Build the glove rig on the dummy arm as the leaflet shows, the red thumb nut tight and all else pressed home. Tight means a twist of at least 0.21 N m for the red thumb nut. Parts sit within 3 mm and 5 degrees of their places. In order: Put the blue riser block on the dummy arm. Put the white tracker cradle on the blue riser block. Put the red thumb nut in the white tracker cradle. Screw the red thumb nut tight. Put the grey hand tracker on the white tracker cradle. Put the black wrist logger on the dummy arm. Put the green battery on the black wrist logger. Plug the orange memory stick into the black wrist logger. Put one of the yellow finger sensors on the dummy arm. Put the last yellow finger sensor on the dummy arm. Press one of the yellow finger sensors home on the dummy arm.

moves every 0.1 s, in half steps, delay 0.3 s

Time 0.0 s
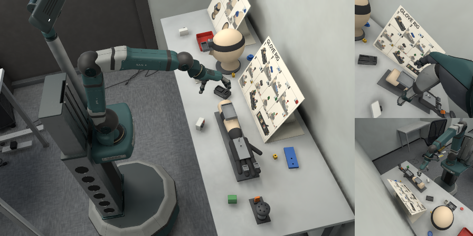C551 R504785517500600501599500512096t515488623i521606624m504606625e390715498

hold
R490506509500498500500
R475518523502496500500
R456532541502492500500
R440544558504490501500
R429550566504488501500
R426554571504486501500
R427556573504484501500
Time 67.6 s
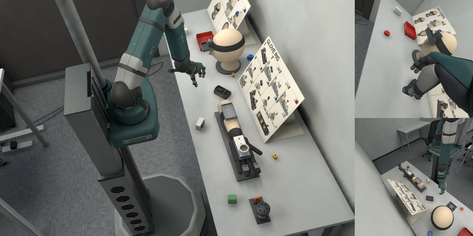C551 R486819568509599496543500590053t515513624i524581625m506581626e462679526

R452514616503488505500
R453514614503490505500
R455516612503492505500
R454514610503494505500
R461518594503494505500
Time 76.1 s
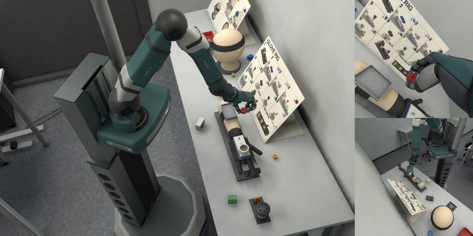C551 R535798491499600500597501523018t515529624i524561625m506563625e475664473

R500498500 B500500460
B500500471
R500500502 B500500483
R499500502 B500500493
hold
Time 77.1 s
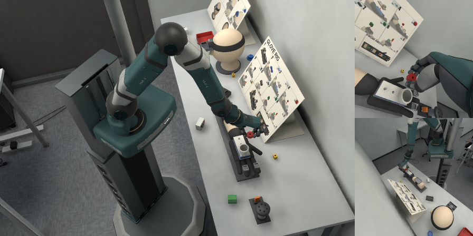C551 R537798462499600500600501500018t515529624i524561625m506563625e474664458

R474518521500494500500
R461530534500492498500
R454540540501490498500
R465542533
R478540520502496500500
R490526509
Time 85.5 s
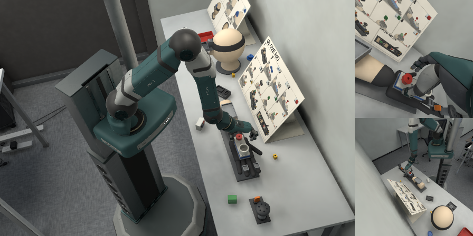C551 R530813467501600501600499504063t515508624i523586626m506586625e484674461

R502500533500492500500t503502500
R511500530500494500500t505503501
R520502524500496500500t506505501
R528502514t505508501
R532500503t502509500
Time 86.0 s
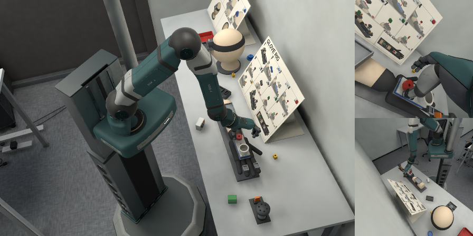C551 R533812472499600499599501510067t512503624i523586626m506586625e484674464

R526500490501504498500t499510500
R522498478501506498500t496509500
R511500471500506500500t493506500
R501502469500506500500t491502500
R487504472500506500500t491498500
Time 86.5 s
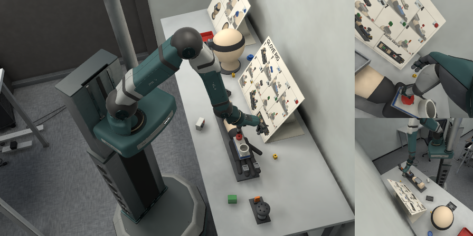C551 R538813474500600500599500510063t522508624i523586626m506586625e485676465

R476502479500504500500t492494500
R469500491t495492500
R467500502t498490500
R470500513500496500500t501489500
R478500522500494500500t504490500
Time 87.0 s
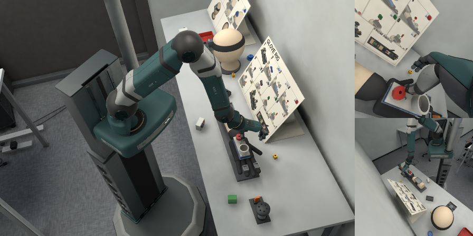C551 R538813467500600500600500505054t512517624i523586626m506586625e485675461

R488500528500494500500t506492500
R499502529500494500500t508496500
R508500527500494500500t508500500
R520500522500496500500t506503500
R526500512t504504500
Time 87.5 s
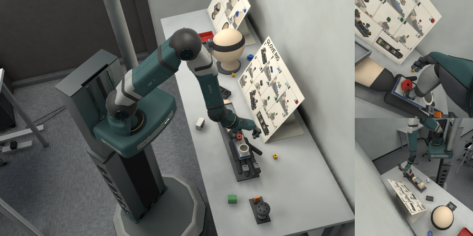C551 R533813471500600500600500509068t510503624i523586626m506586625e484674464

R529500499t501505500
R526500488500504500500t499506501
R521500476500506500500t496506501
R511500471500506498500t494506501
R498502467500506500500t492503500
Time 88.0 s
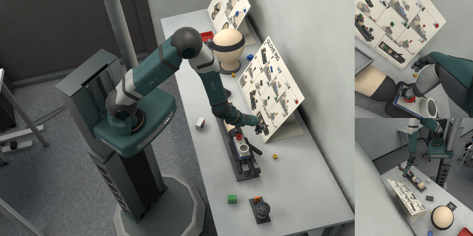C551 R537813475500600500599500511068t520503624i523586626m506586625e485675465

R485504471500506500500t490499500
R473504480t489495499
R467502491t491492499
R466502502t495490499
R470500513500496500500t499490500
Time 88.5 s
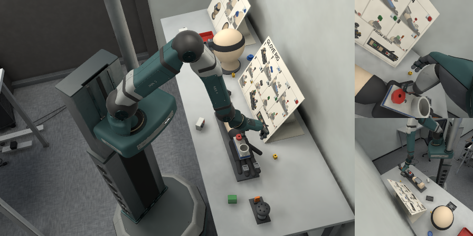C551 R540813468500600500600500505055t519516625i523586626m506586625e486676461

R478500522500494500500t502492500
R490500525500494500500t504495500
R499500529500494500500t506498501
R508500527500494500500t506501501
R518500523500494500500t506503501
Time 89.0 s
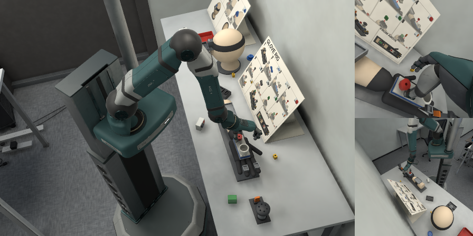C551 R533813469500600500600500507065t508506623i523586626m506586625e485674462

R526500512500498500500t505507501
R529502499t503508501
R526502490500504500500t501509500
R522500480500506500500t497511500
R512500472500506500500t494509500
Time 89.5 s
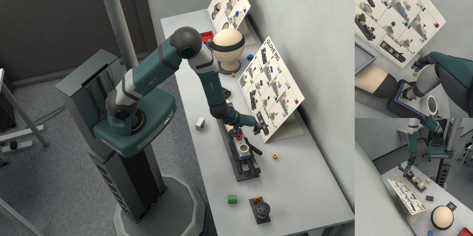C551 R536813475500600499599500512070t517501624i523586626m506586625e485675465

R501500469500506500500t492507500
R487502472500506500500t490501500
R476502479t489496500
R469502491t490492500
R465502500t493488500
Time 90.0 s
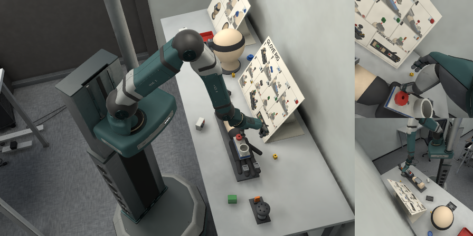C551 R540813470500600500600500507055t522516624i523586626m506586625e486676462

R470502511500496500500t498486500
R476502520500494500500t502488500
R488502528500494500500t505491500
R499502529500494500500t508495500
R510500526500494500500t507499501
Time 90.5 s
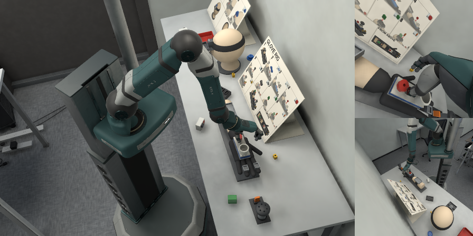C551 R534813468500600500600500507062t506509624i523586626m506586625e485675462

R519500520500496500500t506502501
R525500510t504504501
R527500500t503506500
R526500490500502500500t501508500
R522502478500506500500t498510500
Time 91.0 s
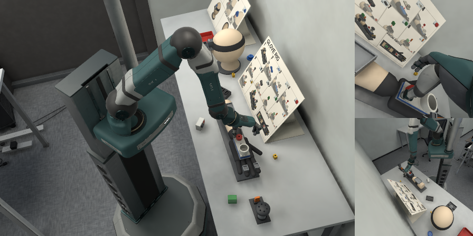C551 R535813475500600500599500512071t516500624i523586626m506586625e485675465

R513500470500508500500t494509500
R502500467500506500500t489507500
R487502470500504500500t488501500
R475504479500504500500t489496500
R469504491t493493500
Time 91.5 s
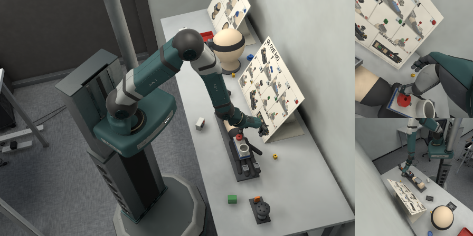C551 R541813470500600500600500507057t524514624i523586626m506586625e486676462

R467502502500498500500t496491500
R470502511498496500500t500489500
R476500520500494500500t503490501
R488500528500492500500t506492501
R499500531500492500500t508496501
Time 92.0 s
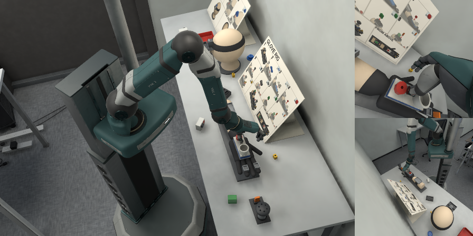C551 R535813467500600500600500505058t509513624i523586626m506586625e485675461

R508500527500494500500t509500501
R517500521t508503500
R525500510t506506500
R529500499t503507500
R526500488500502500500t500507500
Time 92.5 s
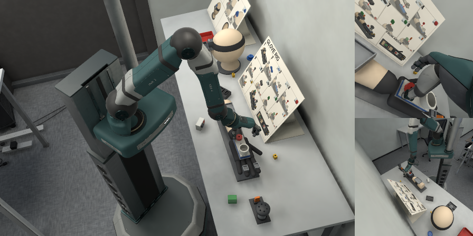C551 R533813473500600499599500511070t513501624i523586626m506586625e485675465

R520500479500506500500t497508500
R513500478t494507500
R505502486500502500500
Rt491500500
Rt490498500
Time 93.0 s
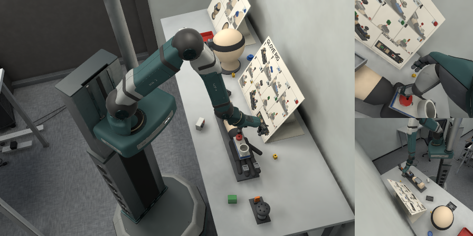C551 R540813472500600500600500508061t525510624i523586626m506586625e486676463

Rt490496500
Rt491494500
Rt494493500
R494502501t496493500
Rt498492500
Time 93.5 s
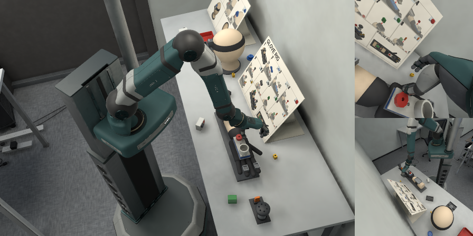C551 R541813471500600500600500508057t514514624i523586626m506586625e486676463

Rt499491500
R491502490500502500500t501491500
R487502479500504500500t502490499
R478502476500504500500t502489499
R471502480500504500500t502488499
